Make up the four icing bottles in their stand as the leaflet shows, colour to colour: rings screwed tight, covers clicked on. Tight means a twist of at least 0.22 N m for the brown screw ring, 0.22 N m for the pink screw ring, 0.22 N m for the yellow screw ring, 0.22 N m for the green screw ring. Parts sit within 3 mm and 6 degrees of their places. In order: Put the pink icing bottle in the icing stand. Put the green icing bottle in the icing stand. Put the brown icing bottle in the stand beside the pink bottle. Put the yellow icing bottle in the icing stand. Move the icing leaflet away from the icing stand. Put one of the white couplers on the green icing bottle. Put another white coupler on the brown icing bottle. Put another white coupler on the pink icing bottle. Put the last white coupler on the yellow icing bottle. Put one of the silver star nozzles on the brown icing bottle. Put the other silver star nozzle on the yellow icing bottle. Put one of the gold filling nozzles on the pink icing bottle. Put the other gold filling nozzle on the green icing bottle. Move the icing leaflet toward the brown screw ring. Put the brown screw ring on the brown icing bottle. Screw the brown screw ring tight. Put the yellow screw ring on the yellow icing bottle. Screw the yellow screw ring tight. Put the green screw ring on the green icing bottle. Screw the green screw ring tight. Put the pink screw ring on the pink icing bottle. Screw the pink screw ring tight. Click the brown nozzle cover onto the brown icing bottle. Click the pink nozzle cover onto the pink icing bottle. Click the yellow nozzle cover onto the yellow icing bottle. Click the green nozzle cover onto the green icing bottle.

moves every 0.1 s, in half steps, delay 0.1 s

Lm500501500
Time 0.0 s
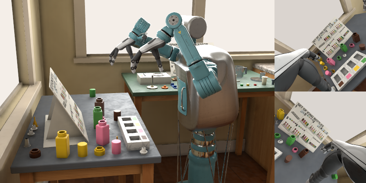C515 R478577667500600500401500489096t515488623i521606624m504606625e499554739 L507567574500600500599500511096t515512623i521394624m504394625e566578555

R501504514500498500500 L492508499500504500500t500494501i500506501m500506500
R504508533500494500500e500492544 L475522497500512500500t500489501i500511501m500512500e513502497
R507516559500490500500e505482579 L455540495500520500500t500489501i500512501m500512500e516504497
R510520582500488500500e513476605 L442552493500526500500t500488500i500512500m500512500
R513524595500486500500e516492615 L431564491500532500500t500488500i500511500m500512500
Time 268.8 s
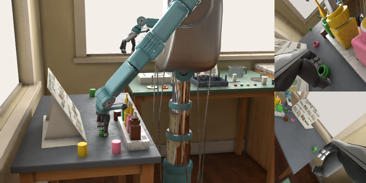C515 R483579777500600500413500451035t516522624i521572626m504572625e573532787 L458643590500600500533500405055t515489625i521418626m504418625e509541561

Lt500499500
L500502500t500495500i501505500m500505500
L500504500
L501504502t500495500i500505500m500505500
L500504503t500496500i500505500m500505500
L498504501t499496500i500505500m500505500
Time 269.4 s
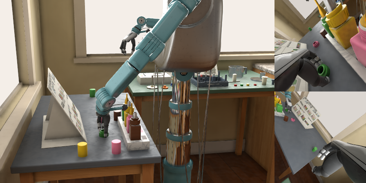C515 R483579777500600500413500451035t516522624i521572626m504572625e573532787 L459644590500600500533500405043t516483625i521424626m504425625e509542562

Lt499496500i500506500m500505500
L499502498t500496500i500506500m500505500
Lt500499500i500501500m500501500
Lt501488498i500506498m500502499
Lt502478495i499513497m500505498
Lt502471492i499517495m500509497
Lt502473492i499517495e506506501
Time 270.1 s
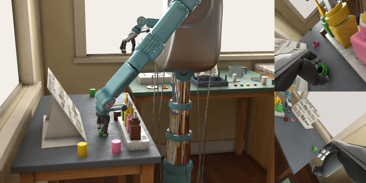C515 R483579777500600500413500451035t516522624i521572626m504572625e573532787 L458645590500600500533500405035t515479624i521429625m504429625e509543563

Lt502472492i499519495m501511497e514514501
L501500502e517518502
Le518518503
Le518518503
Le516520507
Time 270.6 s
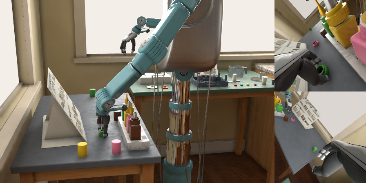C515 R483579777500600500413500451035t516522624i521572626m504572625e573532787 L458644590500600500533500405034t515479624i521430625m504429625e513547564

Le518520509
Le517520512
Le517522515
Le515522516
Le514520517
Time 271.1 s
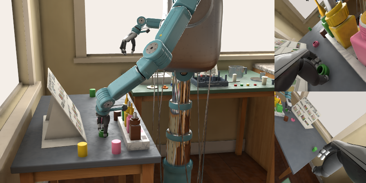C515 R483579777500600500413500451035t516522624i521572626m504572625e573532787 L458645590500600500533500405034t515479624i521430625m504429625e518552567

Le514522520
Le510520522
Le509518524
Le509520526
Le507520528
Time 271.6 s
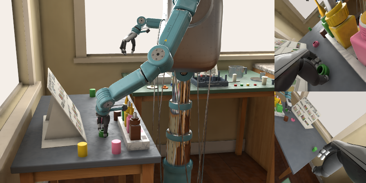C515 R483579777500600500413500451035t516522624i521572626m504572625e573532787 L458644590500600500533500405034t515479624i521430625m504429625e521557573

Le504516530
L497492500e508514522
L500472500499498498500e521510501
L500448500499494498500e539508481
L500426500500490500500e550506473
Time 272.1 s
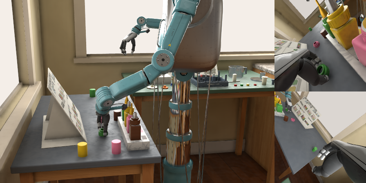C515 R483579777500600500413500451035t516522625i521572626m504572625e573532787 L458640590500600500534500406034t515479624i521430625m504429625e526560575

L505414503500488500500e551504471
L509410511502486499500
L514414520502486499500
L517420525502486499500
L525428531502488499500
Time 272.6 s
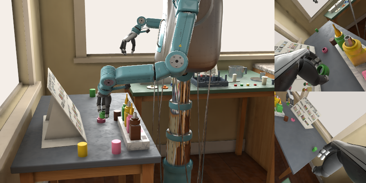C515 R483579777500600500413500451035t516522624i521572626m504572625e573532787 L461618593500600499545499411034t515479624i521430625m504429625e539561569

L533436540502488499500
L540444550502488499500
L548452559500486500500
L554460567500486500500
L557468570502486499500
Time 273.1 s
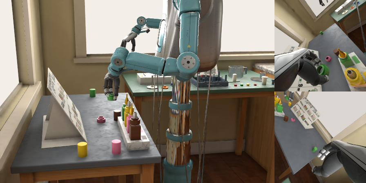C515 R483579777500600500413500451035t516522624i521572626m504572625e573533787 L471602606500600499556499417034t515479624i521430625m504429625e552563571

L553478565502488499500
L546492553500490500500
L534508539500492500500
L519526523
L508540509502498499500
